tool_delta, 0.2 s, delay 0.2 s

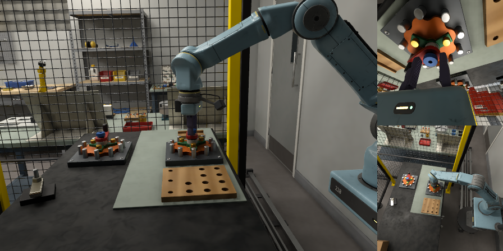R 1 234 780, 0 100 0, -24 0 -97, 38. Base. Camera 318, -1 27 96, 100 3 0

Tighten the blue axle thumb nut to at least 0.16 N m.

R509496500500500434500 B500500500
